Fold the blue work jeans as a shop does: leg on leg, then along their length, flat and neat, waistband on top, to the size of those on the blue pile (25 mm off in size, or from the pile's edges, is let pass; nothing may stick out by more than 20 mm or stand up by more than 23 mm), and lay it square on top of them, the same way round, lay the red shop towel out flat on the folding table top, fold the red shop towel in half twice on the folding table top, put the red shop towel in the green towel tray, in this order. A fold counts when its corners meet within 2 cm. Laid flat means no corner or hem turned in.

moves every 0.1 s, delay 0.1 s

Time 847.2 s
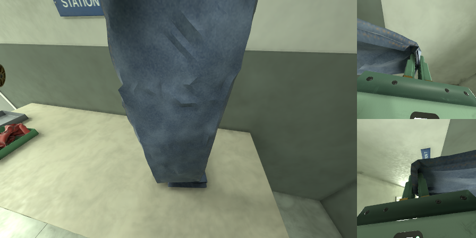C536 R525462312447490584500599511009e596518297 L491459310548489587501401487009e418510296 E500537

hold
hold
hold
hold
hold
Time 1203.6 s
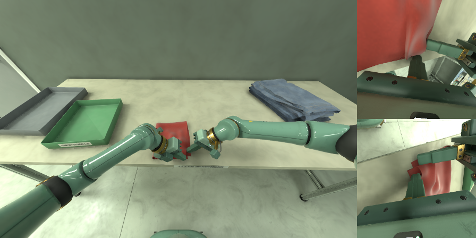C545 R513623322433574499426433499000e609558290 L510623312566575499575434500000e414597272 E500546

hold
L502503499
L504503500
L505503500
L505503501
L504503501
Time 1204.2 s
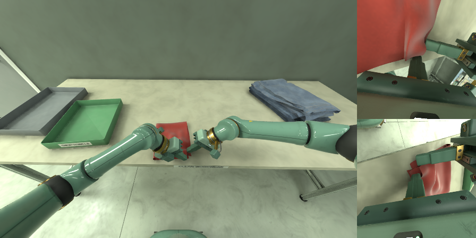C545 R513623322433574499426433499000e609558290 L512623312566575499575434500000e415597273 E500546

L504503501
L503503500
hold
R500504499
hold
L501502500
L500497499
L499492498
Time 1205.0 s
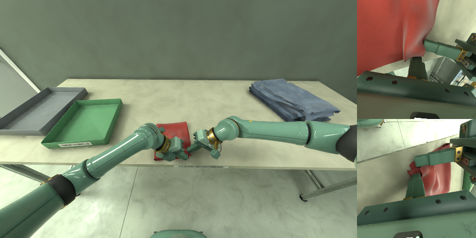C545 R513623322433574499426433499000e609558290 L512622312566575499575434500000e416597273 E500546

L498488498500500501500
L496489499
L493490501500500502500
L490490501500500503500
R500504499500500496500 L488491500500500503500
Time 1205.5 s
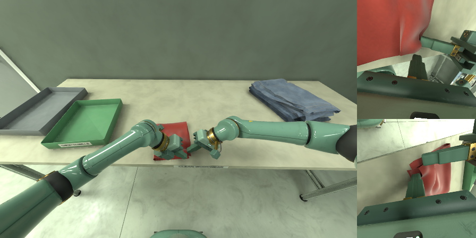C545 R513623322432574499426432499000e609558290 L510617311564577499577436500000e413594276 E500546

R500504498500500493500 L487492500500500502500e492494501
R499505498500500491500 L485492500500500502500
R499505499499500490500e488487512 L485493501499500503500
R500504499499500490500 L485494502499500503500
R499504499500500491500 L485496502500501503500
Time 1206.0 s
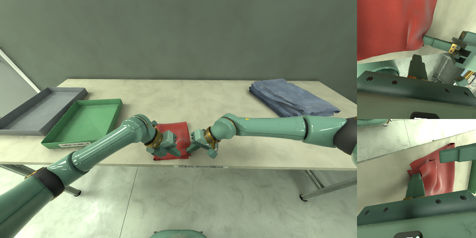C545 R513623322442582499418442499000e605552294 L503613312560580499580440501000e408590277 E500546

R499504499500500491500 L485498502500500503500
R500504499500500491500 L487499502500500504500
R500504499499500491500 L488500503500500505500
R500504499499500490500 L488501503500500506500
R500504499500500490500 L487501503500500506500
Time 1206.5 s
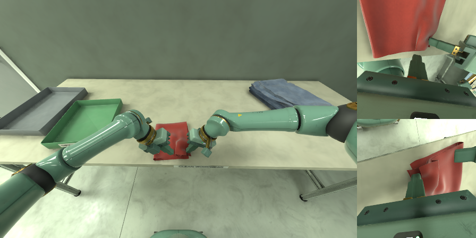C545 R513624322455589499411455499000e599547299 L496612313554584499584446500000e404586278 E500546

R500503499500500491500 L486501503500500506500
R500504499500500491500 L487501503500500506500
R500504500500500491500 L489501504500500505500
R500503499500500491500 L489502505500500505500
R500503499500500491500 L489503505500500506500
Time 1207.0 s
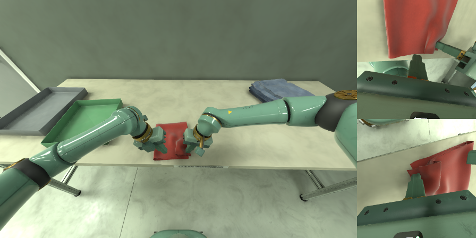C545 R512624322470595499405470499000e591543303 L489613315546589499589454500000e402582279 E500546

R500503499500500491500 L489503505500500506500
R500503499500500492500 L490503505500500505500
R500503499500500494500 L494502503500500504500
hold
hold
